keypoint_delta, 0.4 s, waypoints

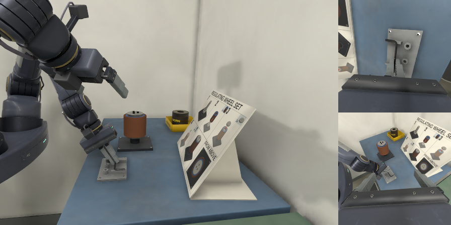R -157 64 478, 24 58 78, 96 0 -29, 110. L -178 334 665, 49 86 10, -85 50 -16, 4. Base. Camera 363, 1 23 97, 100 -4 0

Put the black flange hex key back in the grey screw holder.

R500500500505500499496500501 L500502500488507497513492502
